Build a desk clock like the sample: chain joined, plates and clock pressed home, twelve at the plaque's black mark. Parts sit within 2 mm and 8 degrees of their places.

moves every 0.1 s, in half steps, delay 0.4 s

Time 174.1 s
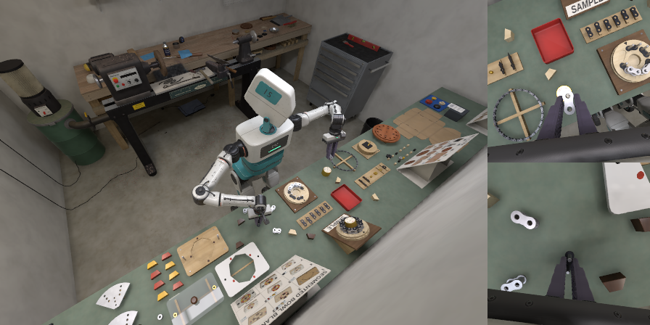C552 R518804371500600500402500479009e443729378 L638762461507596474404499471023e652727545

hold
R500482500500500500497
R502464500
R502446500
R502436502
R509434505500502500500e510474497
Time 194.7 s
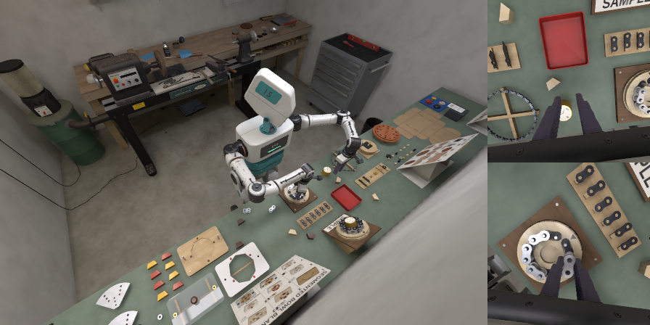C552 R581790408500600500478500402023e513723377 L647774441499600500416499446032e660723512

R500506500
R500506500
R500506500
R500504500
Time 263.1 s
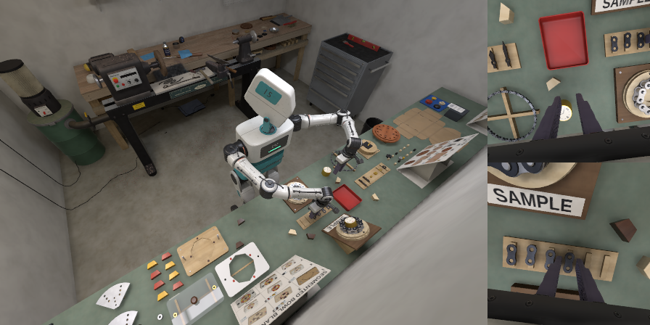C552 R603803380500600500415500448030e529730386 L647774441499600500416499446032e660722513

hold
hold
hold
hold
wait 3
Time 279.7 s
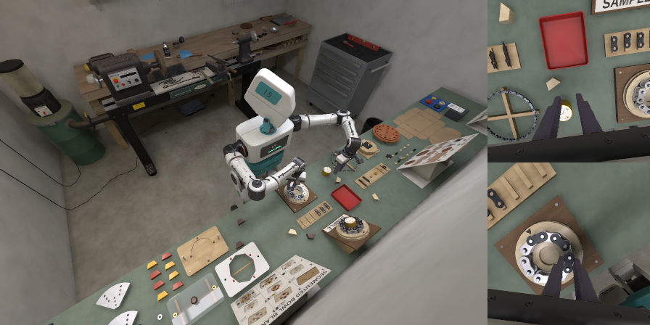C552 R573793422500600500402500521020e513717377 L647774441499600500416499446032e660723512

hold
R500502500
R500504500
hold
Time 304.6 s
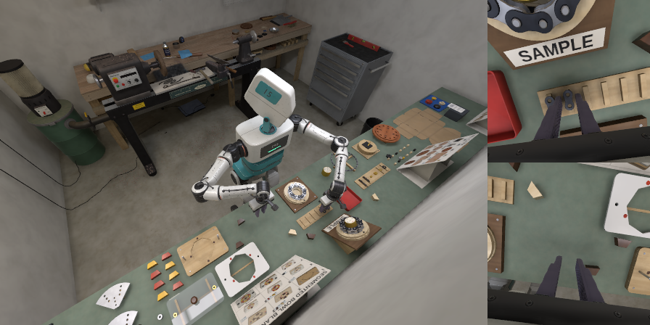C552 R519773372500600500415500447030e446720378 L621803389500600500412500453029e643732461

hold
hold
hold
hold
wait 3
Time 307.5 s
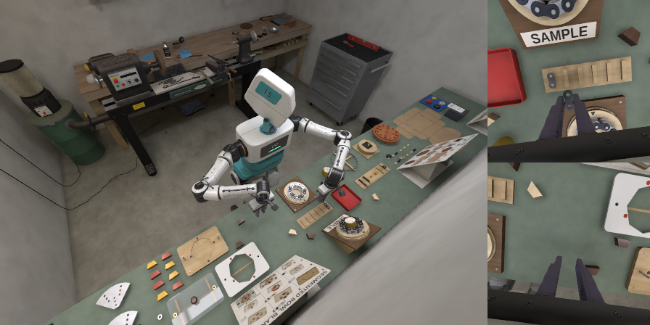C552 R519773372500600500415500447030e446721378 L614786399500600500416500445020e647724466

L461498552502486500500
L461498552500486500500
L463498550500488502500
L464500546502488502500
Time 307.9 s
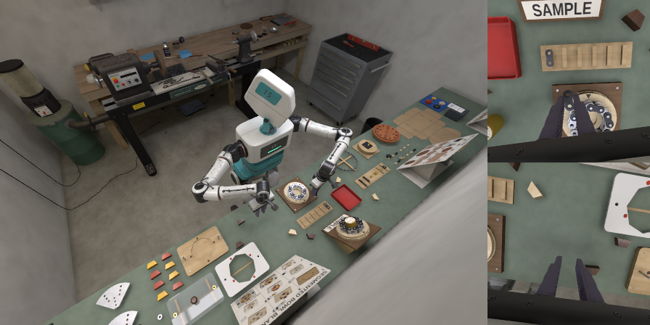C552 R519773372500600500415500447030e446721378 L605786411499600500422499437020e649723471

L468506541502488502500
L476518532500492500500
L485526522500496500500
L492524513e502504502
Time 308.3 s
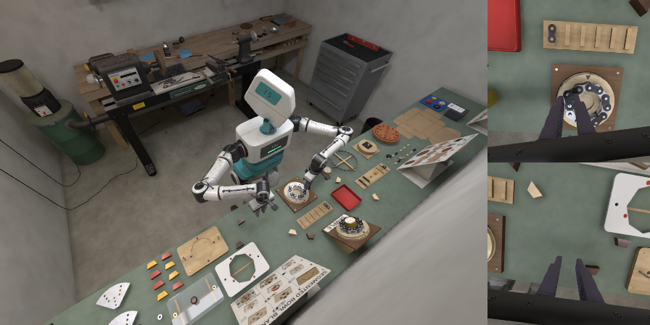C552 R519773372500600500415500447030e446721378 L597785422499600500429499430020e651723474

L495518505
R500500500 L498512502
hold
hold
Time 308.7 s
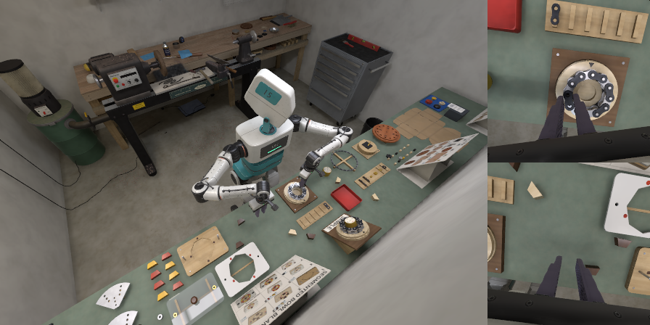C552 R519773372500600500415500447030e446721378 L592789428499600500433499426020e652724474

hold
hold
L500500498500502500500
L500502500
L500504500
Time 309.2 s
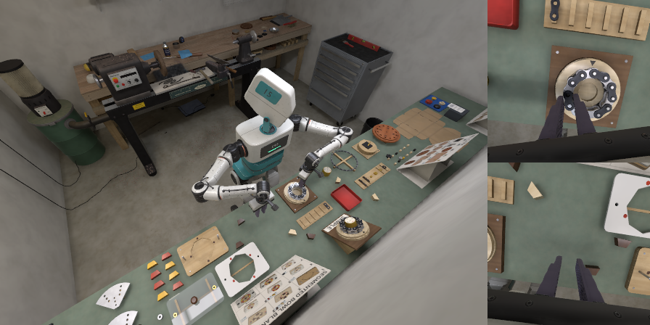C552 R519772372500600500415500447030e446720378 L592791429499600500433499426020e652725475

L500504500
L500504500
L500504500
L500504500
hold
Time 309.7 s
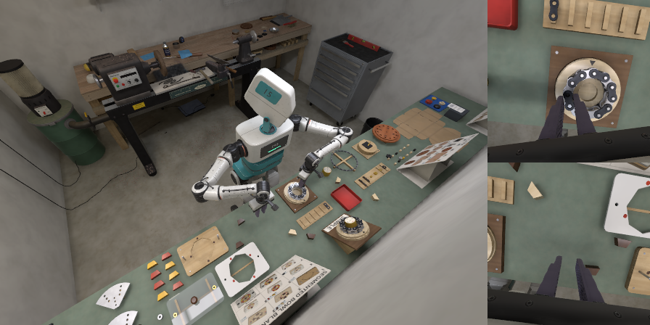C552 R519772372500600500415500447030e446720378 L592792428499600500432499427020e652725474

hold
hold
L500502500
L498504500
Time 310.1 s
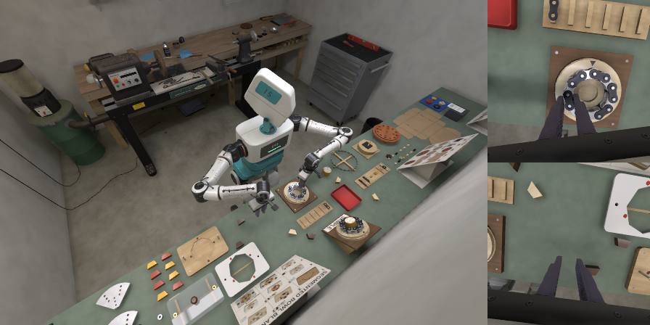C552 R519772372500600500415500447030e446720378 L592793428499600500432499427020e652725474

L498506500
L500506500
L500508500
L500510500
L500514500
L500516500
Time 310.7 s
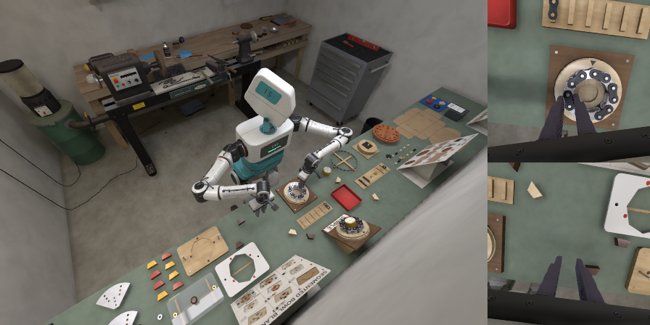C552 R519772372500600500415500447030e446720378 L592793428499600500432499427020e652726474

L500518500
hold
hold
L500512500
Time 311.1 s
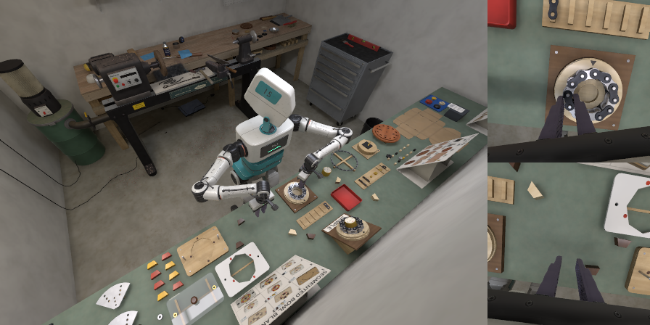C552 R519772372500600500415500447030e446720378 L592794428499600500432499427020e652726474

L500508500
L500504500
L500500500
L500498502
L500496502
L500496500
L500496500
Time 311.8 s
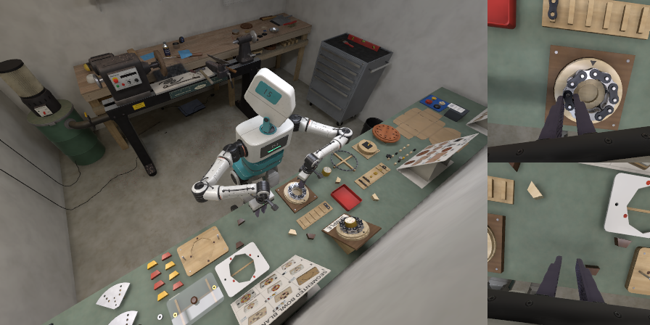C552 R519773372500600500415500447030e446720378 L592794428499600500432499427020e652726474

L500496500
hold
hold
hold
L500500500
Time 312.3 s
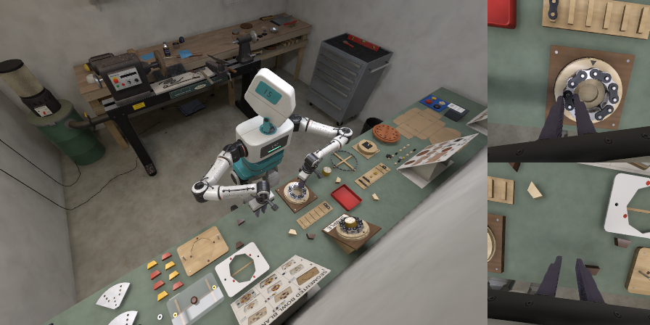C552 R519772372500600500415500447030e446720378 L592793429499600500432499427020e652726474

L500502500
L500502500
L500502500
hold
hold
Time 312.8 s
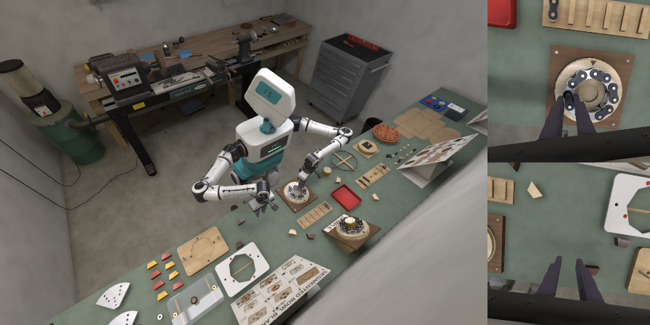C552 R519772372500600500415500447030e446720378 L592793429499600500432499427020e652726474

L500500500500500500515
L500500500500500500510
hold
hold
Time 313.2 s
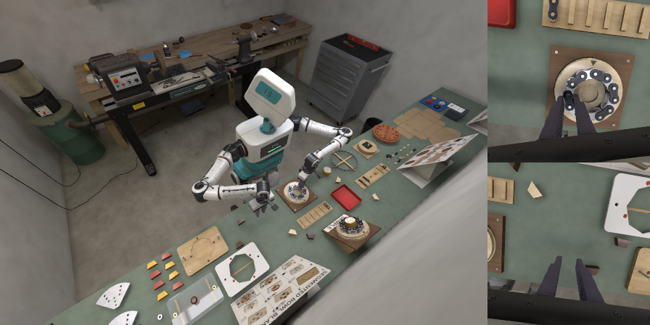C552 R519772372500600500415500447030e446720378 L592794429499600500432499427020e652726474

hold
hold
hold
hold
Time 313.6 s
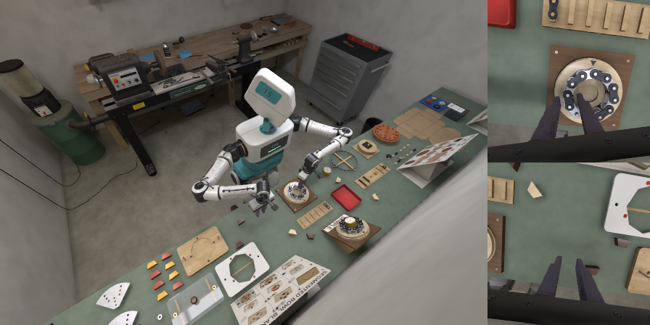C552 R519772372500600500415500447030e446720378 L592794429499600500432499427035e652726474

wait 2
L502486498
L507470495500502500500
L516464486500504500500
L527468476500506500500
L541478464500508500500
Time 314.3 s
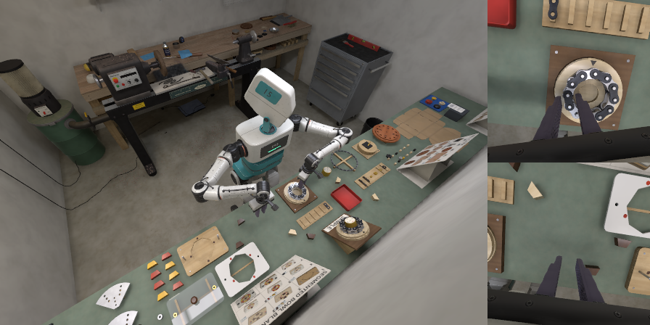C552 R519772372500600500415500447030e446720378 L592793428499600500432499427030e652726474

L554490452500510500500
L561500447500512500500
L563506445500512500500
L562506443500512498500e495498491
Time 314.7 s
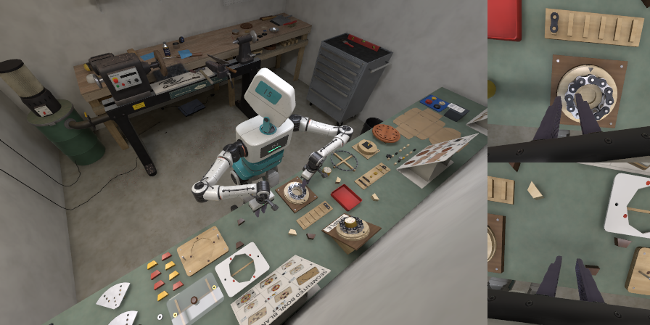C552 R519772372500600500415500447030e446720378 L597786424499600500429499429030e652723475

L563506445500512498500
L560506443498514498500
L559510445498512498500
L552518452498510498500
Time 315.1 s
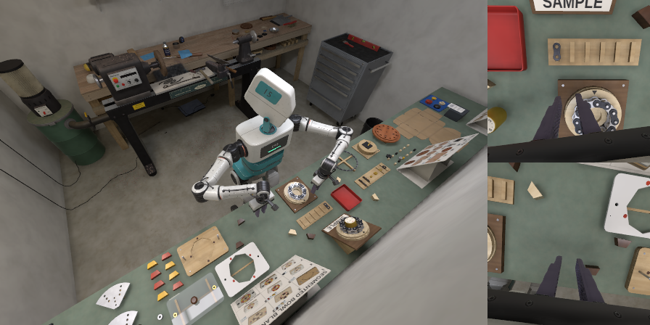C552 R519772372500600500415500447030e446720378 L610786413498600501423499436030e652725475

L543528462498508498500
L527542476498506500500
L514548488
L505542495
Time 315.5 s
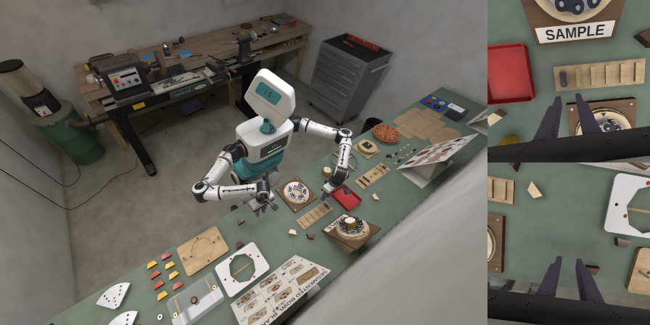C552 R519772372500600500415500447030e446721378 L624789400499600501417499444030e649726470

L502530498500500498500e500506498
L500518500
hold
hold
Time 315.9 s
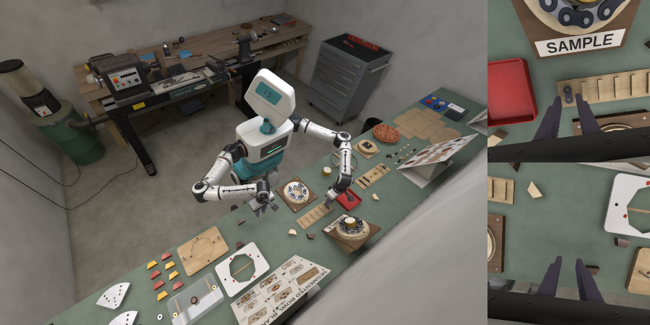C552 R519772372500600500415500447030e446721378 L628797396498600500416499446030e648730468

hold
L500502498
L500504498500502498500
L500508500
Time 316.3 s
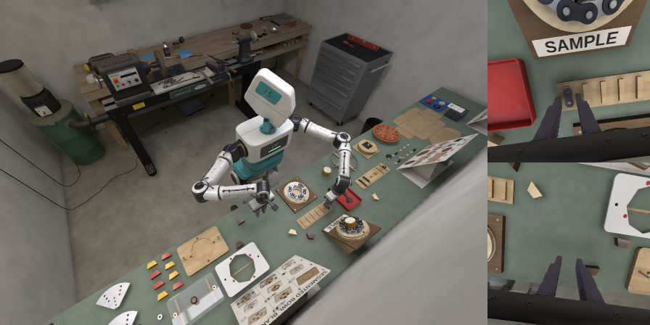C552 R519773372500600500415500447030e446720378 L628800396499600500416499446030e648731468

L500510500
L500510500
L500508500
L500506500
hold
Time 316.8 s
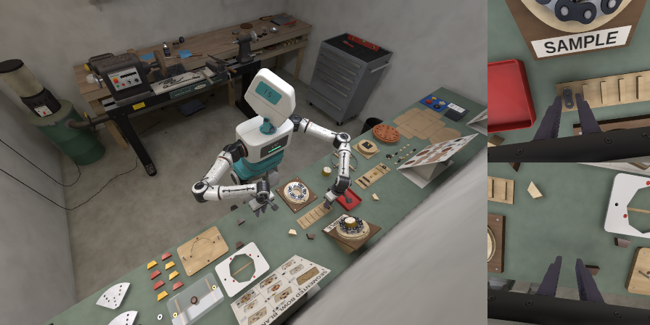C552 R519772372500600500415500447030e446720378 L628801396500600500415500447030e648731468

L500502500
hold
hold
hold
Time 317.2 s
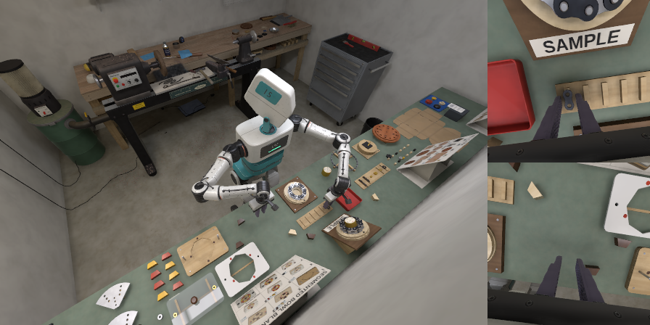C552 R519772372500600500415500447030e446720378 L628803396500600500415500447030e648732468

L500500500500500500470
hold
hold
hold
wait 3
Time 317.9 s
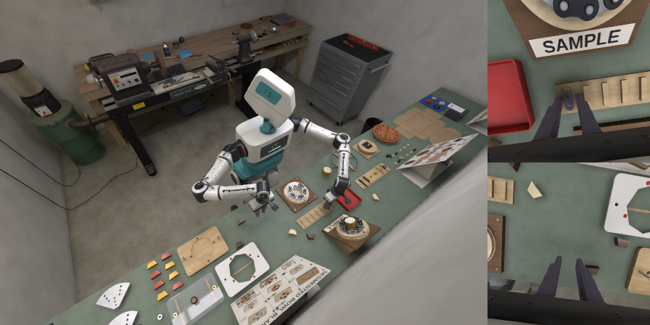C552 R519772372500600500415500447030e446720378 L628803396500600500415500447022e648732468

hold
L500486500
L500470500
L500454500
L498446500
L495446505500504502500
L491452507500510500500
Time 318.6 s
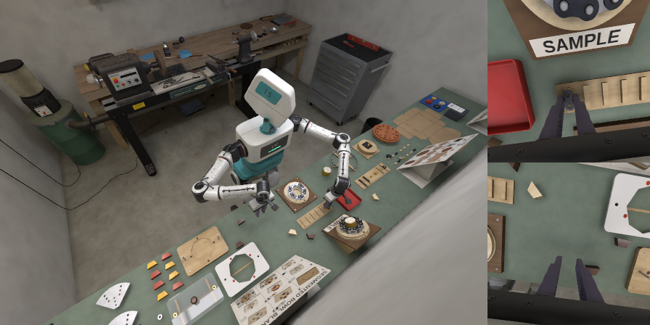C552 R519772372500600500415500447030e446720378 L628802396500600500415500447020e648732468

L486468512500518500500
L478482515500524500500
L472492518500528500500e503490508
Re500498500 L471498520500532500500
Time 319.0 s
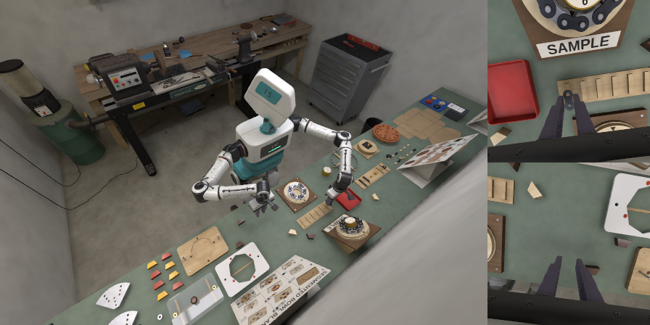C552 R519772372500600500415500447030e446720378 L628790396499600500414499449020e648726469

L469500523502534502500
L469500523502532502500
L471500522500532500500
L471498520500532500500
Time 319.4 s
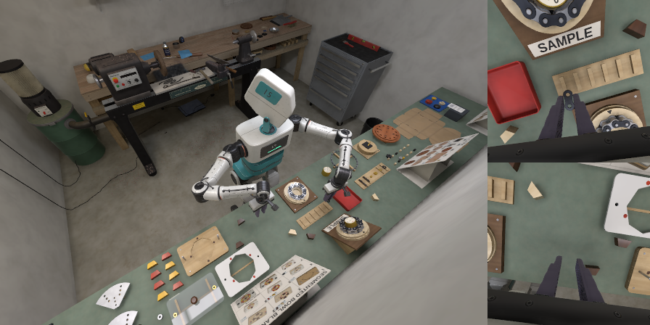C552 R519773372500600501415500447030e446721378 L623787400500600500406500466020e649724471

L469498523500532502500
L469498523500534502500
L471498522500534500500
L469500523502532500500
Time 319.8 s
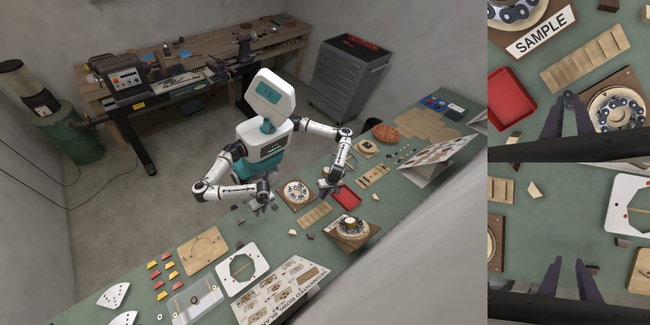C552 R519773372500600500415500447030e446720378 L616786405500600500400500491020e650724472

L469500523502532500500
L471498522500532500500
L471498522500532502500
L471498522500534502500
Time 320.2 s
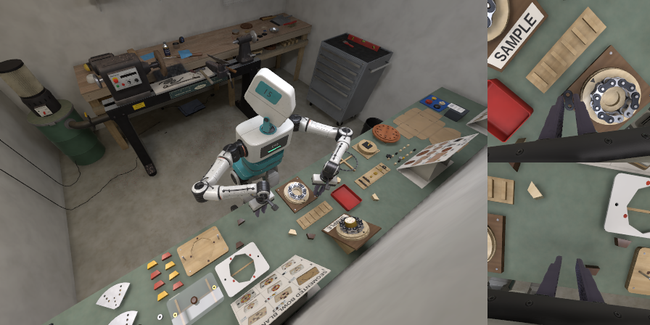C552 R519772372500600500415500447030e446720378 L610786410499600500401499516020e651724472

L469498523500534500500
L469498523500532500500
L469498523502532500500
L471500522502532500500
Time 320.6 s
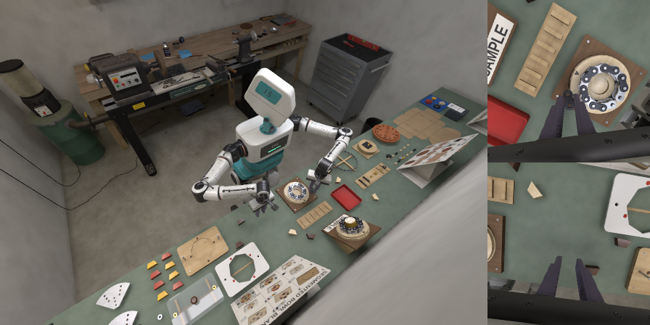C552 R519772372500600500415500447030e446720378 L604786414499600500407499537020e651725473

L471500522500532500500
L471498522500532502500
L469498523500532502500e495492495
L469498521500534500500
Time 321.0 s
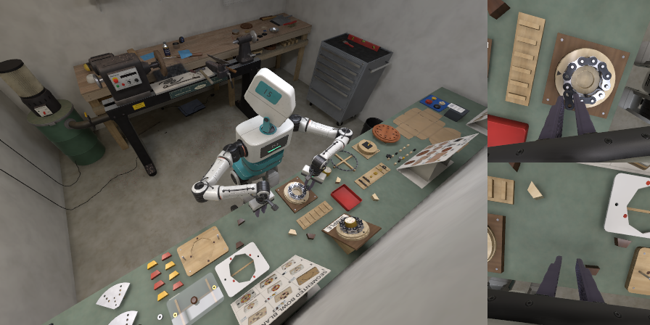C552 R519772372500600500415500447030e446720378 L596785420500600501422499562020e650725471

L469498523500534500500
L469498523500532500500
L473504520500530500500
L474508518500528502500
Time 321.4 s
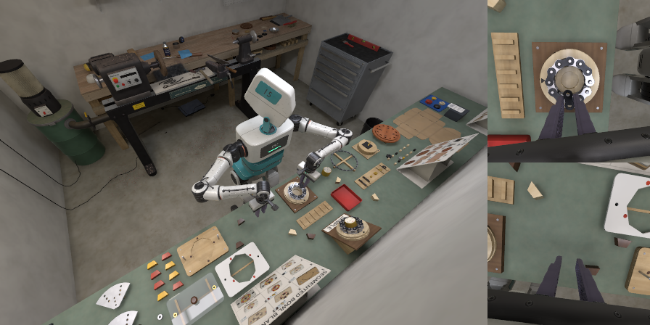C552 R519773372500600500415500447030e446721378 L590785425500600501439499580020e649724470

L480518513500520502500
L487524508500512500500
L495524505500506500500
L498520502500504500500
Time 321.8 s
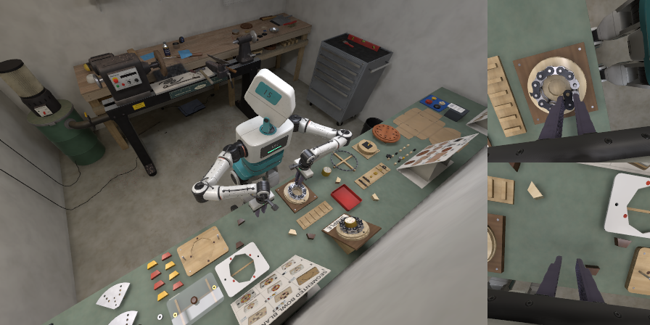C552 R519772372500600500415500447030e446721378 L583785429500600500460500592020e647725467

L500512502
hold
L500500500
hold
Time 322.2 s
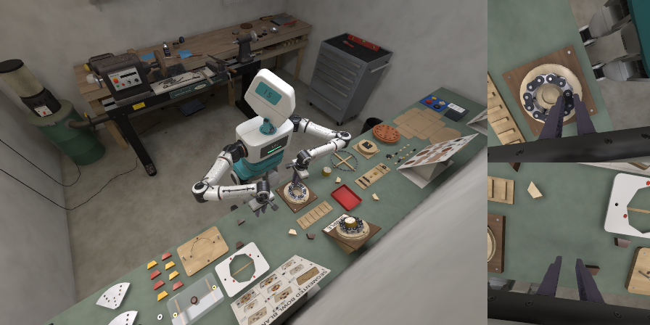C552 R519772372500600500415500447030e446721378 L581790431500600501469499595020e647728466

hold
L500502500500500498500
L498504500
hold
L498504500
L500504500
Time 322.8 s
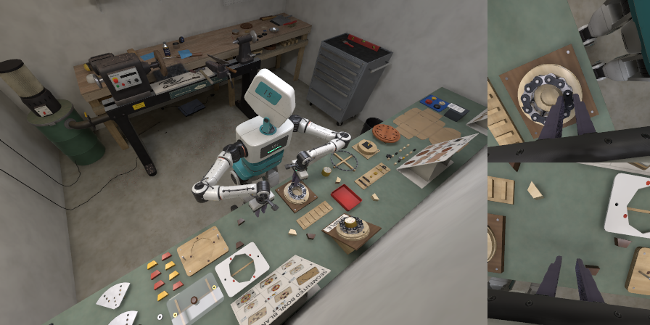C552 R519772372500600500415500447030e446721378 L581791431500600501469499595020e647728466

L500504500
L500504500
L500506500
hold
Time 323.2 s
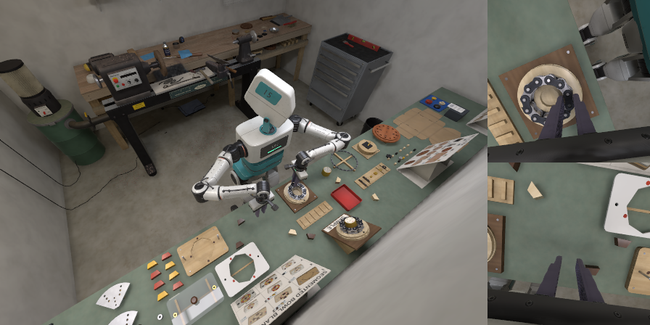C552 R519772372500600500415500447030e446721378 L581792431500600500469500595020e647728466

hold
hold
L500500500
L500502500
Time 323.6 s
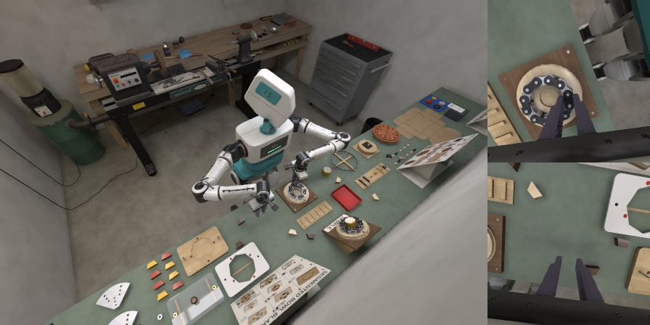C552 R519772372500600500415500447030e446721378 L581793431500600501469500595020e647729466

L500506500
L500508500
L500510500
L500512500
L500516500
L500520500
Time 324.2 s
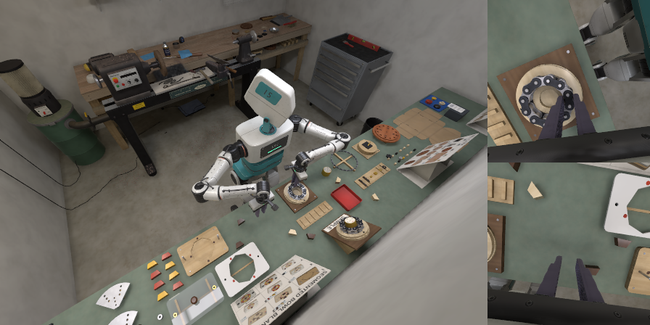C552 R519772372500600500415500447030e446721378 L581793431500600500469500595020e647729466

hold
L500520500
hold
hold
hold
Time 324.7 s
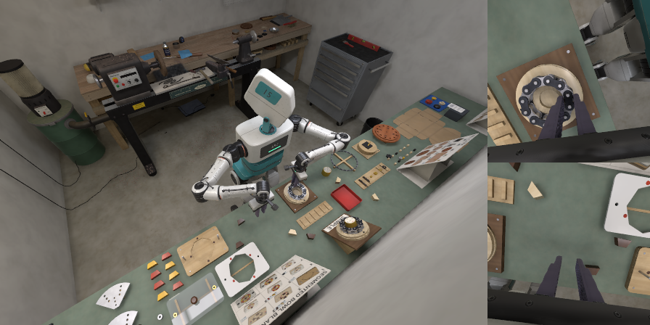C552 R519772372500600500415500447030e446721378 L581794431501600500469500595020e647729466

L500514500
L500510500
L500506500
L500502500
L500500500
hold
L500498500
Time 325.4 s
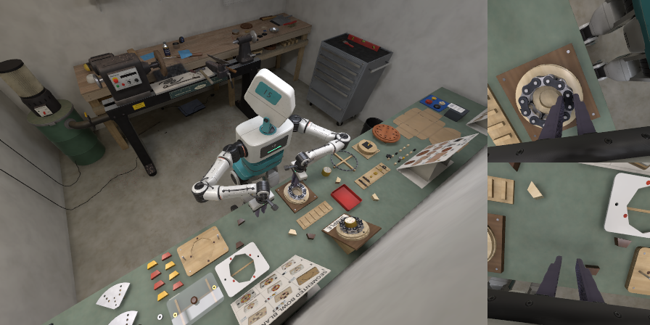C552 R519773372500600500415500447030e446721378 L581794431501600500469500595020e647729466

hold
L500496500
hold
L500498500
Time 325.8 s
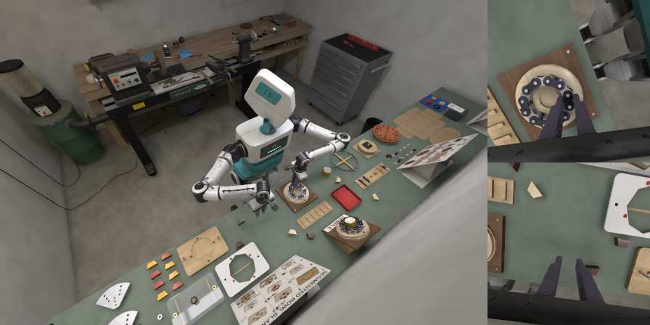C552 R519772372500600500415500447030e446721378 L581794431500600501469500595020e647729466

hold
hold
hold
L500496500
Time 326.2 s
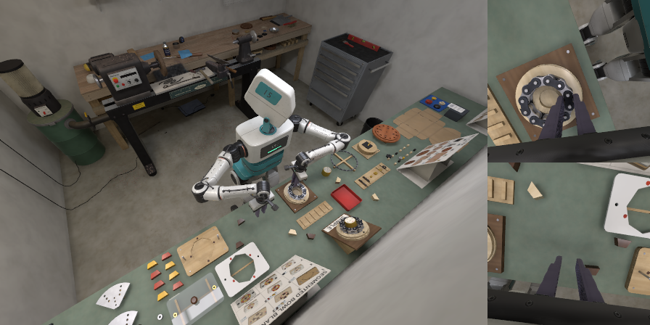C552 R519772372500600500415500447030e446721378 L581794431500600501469500595020e647729466

hold
hold
L500500500
hold
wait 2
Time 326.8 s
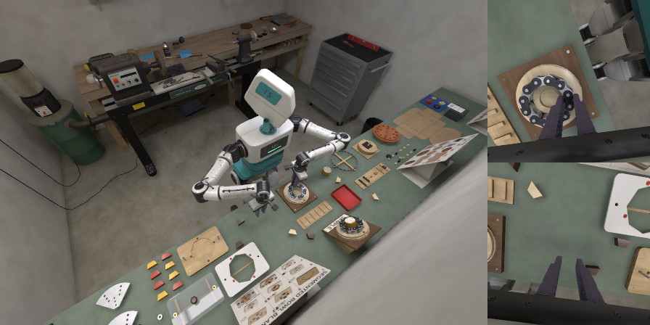C552 R519772372500600500415500447030e446721378 L581793431500600500469500595020e647729466

L500498500
L500494500
L500492500
L500492500
L500492500
L500494500
hold
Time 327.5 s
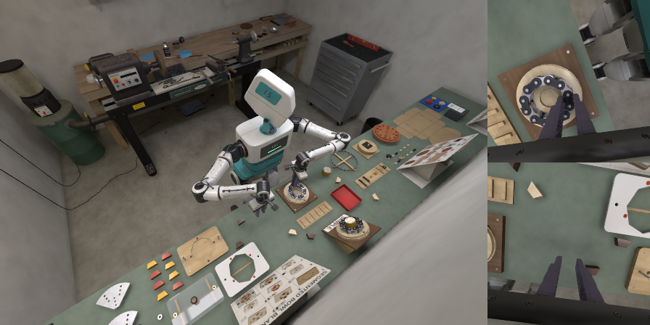C552 R519772372500600500415500447030e446721378 L581792431500600500469500595020e647728466

hold
L500502500
L500504500
L500506500
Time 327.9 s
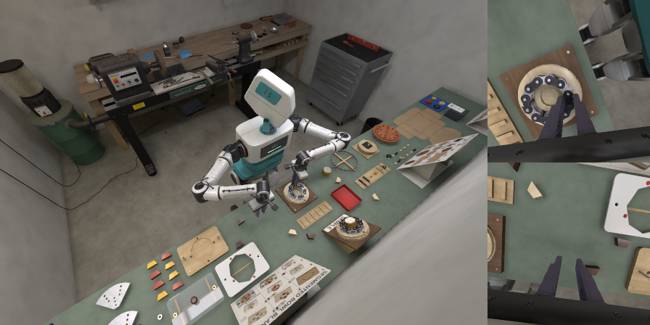C552 R519772372500600500415500447030e446721378 L581791431500600500469500595020e647728466

hold
L500504500
L500504500
L498504500
L500504500
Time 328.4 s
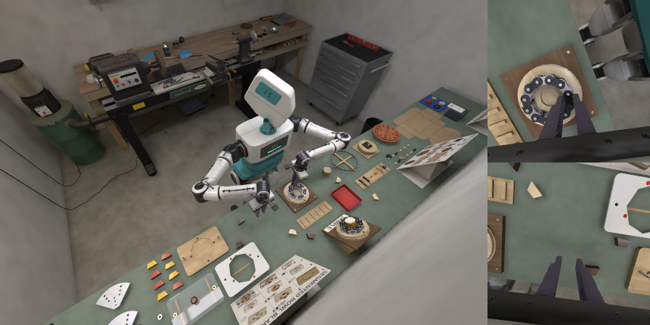C552 R519772372500600500415500447030e446721378 L581792431500600500469500595020e647728466

L500504500
hold
L500504500
hold
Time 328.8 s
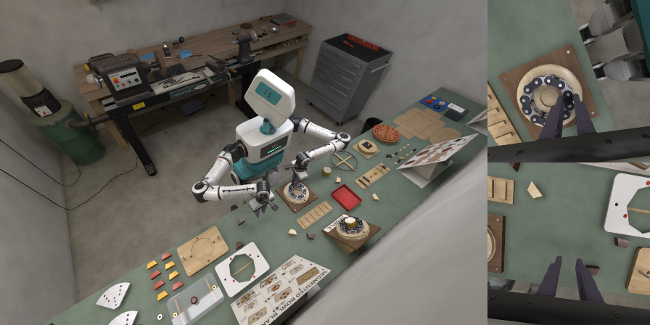C552 R519772372500600500415500447030e446721378 L581793431500600500469500595020e647729466

hold
L500500500
L500496502
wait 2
L500502500
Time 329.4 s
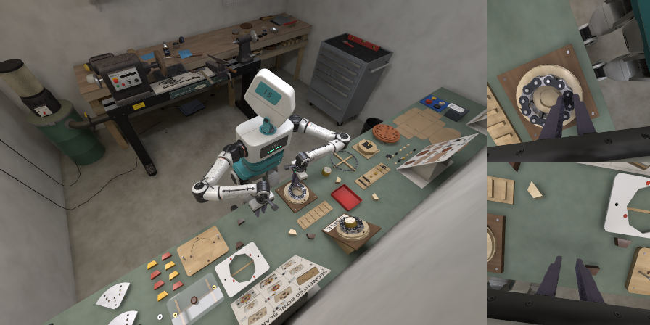C552 R519773372500600500415500447030e446721378 L581793431500600501469500595020e647729466

L500504500
hold
hold
hold
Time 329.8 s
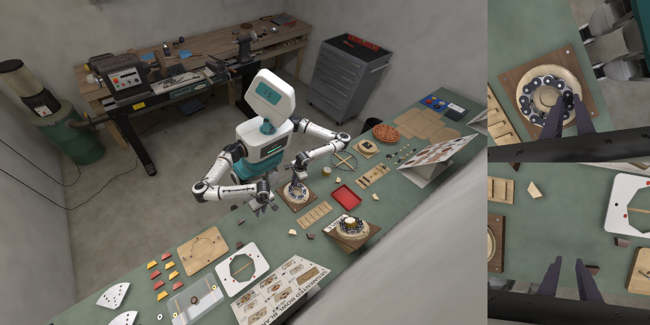C552 R519772372500600500415500447030e446721378 L581793431500600500469500595020e647729466

L500500500500500500515
L500500500500500500505
hold
hold
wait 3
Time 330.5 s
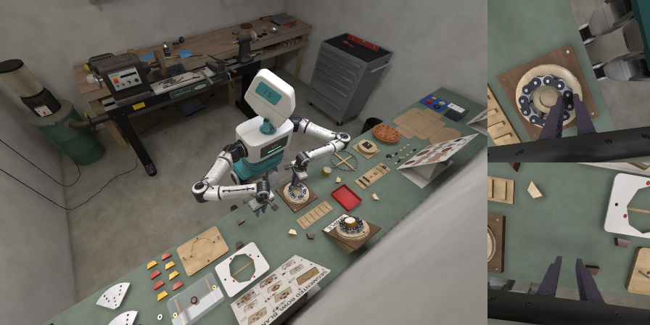C552 R519772372500600500415500447030e446721378 L581793431500600500469500595020e647729466

hold
L500502500500500500475
hold
hold
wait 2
